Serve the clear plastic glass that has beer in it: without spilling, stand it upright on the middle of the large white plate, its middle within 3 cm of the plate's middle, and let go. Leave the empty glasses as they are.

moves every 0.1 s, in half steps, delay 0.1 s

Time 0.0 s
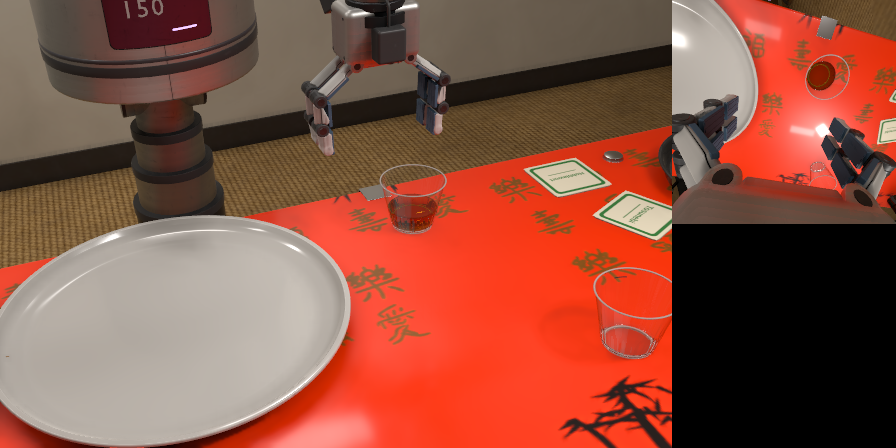C532 R507600455499600500594500534120e477468490

hold
R502502504
R506504508
R514506520
R522510530
R528514542
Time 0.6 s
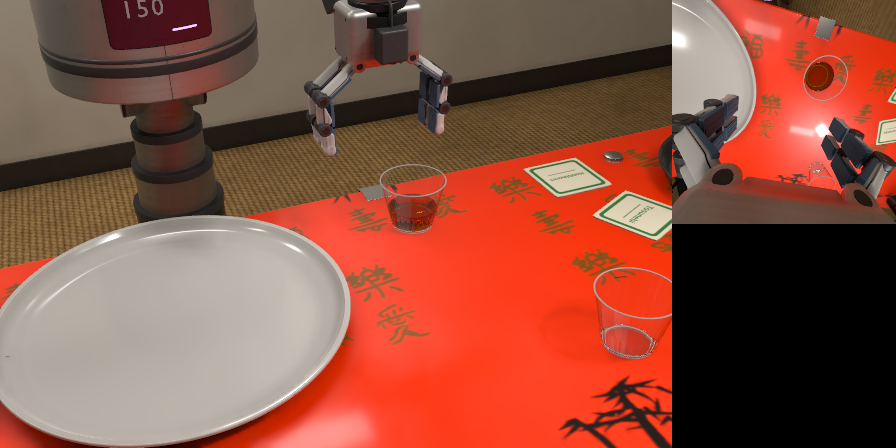C532 R508600457499600500594500534120e477468491

R530520548
R532524550
R534528550
R532534546
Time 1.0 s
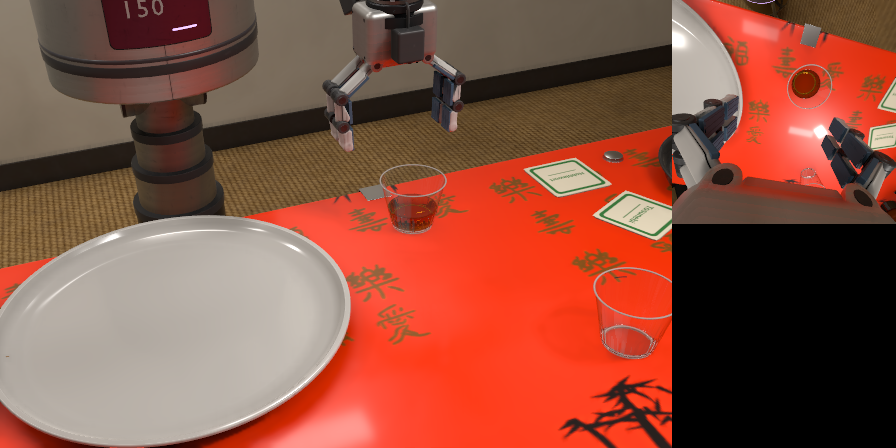C532 R514604465499600500594501533120e482470495

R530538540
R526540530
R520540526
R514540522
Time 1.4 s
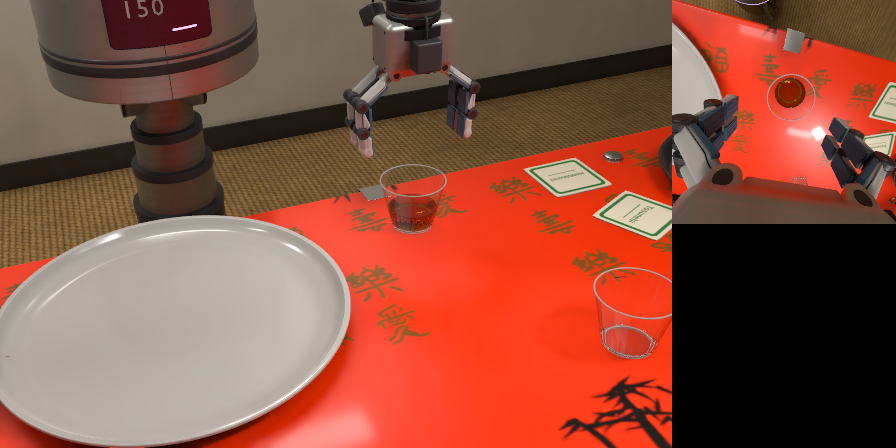C532 R519611473499600500594501534120e488475498

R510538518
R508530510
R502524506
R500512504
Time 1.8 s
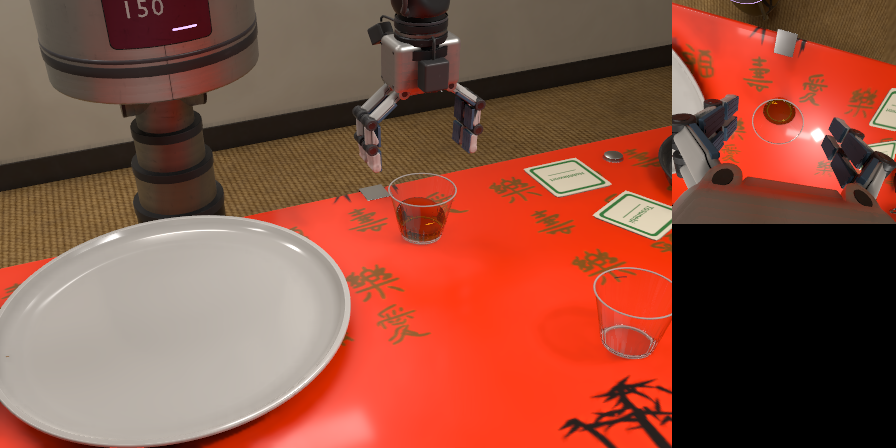C532 R521618476499600500594501534120e491481499

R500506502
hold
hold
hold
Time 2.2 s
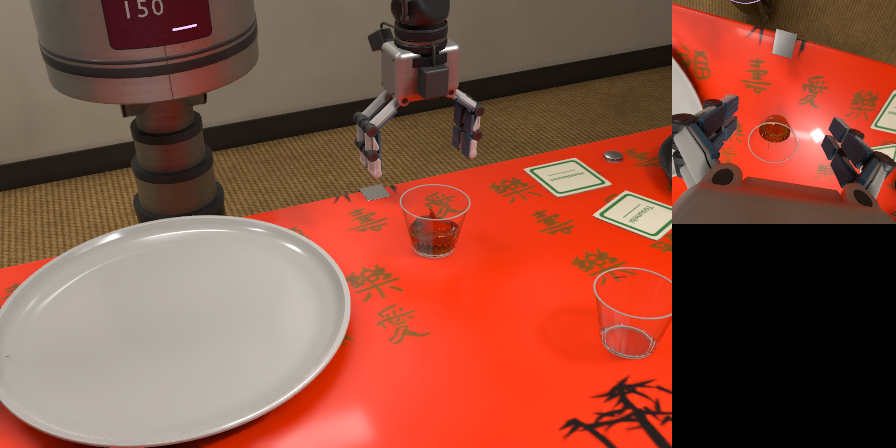C532 R522619477499600500594500534120e492482499

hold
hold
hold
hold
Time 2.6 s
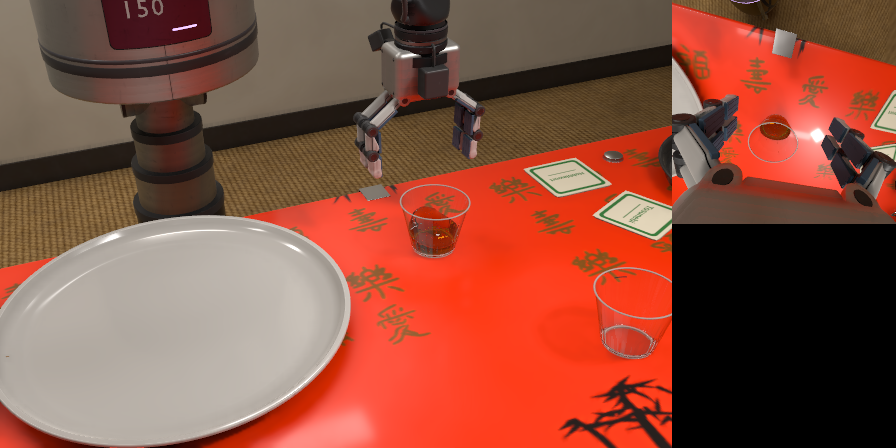C532 R522619477499600500594500534120e492482499

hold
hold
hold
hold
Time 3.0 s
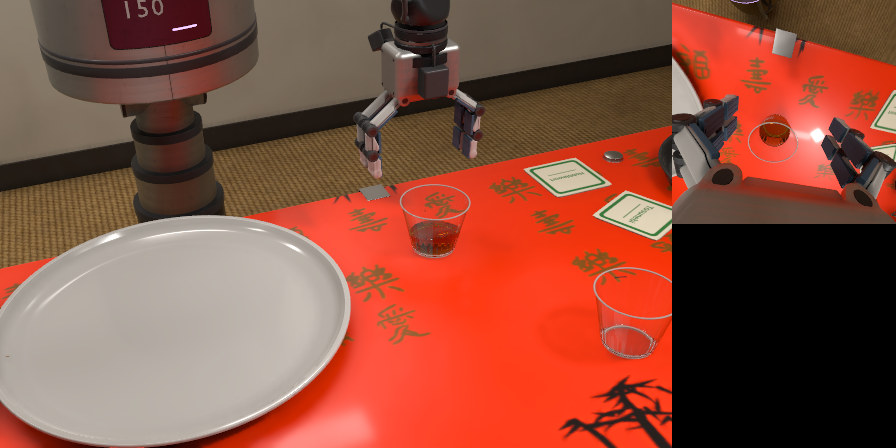C532 R522619477499600500594500534120e492482499

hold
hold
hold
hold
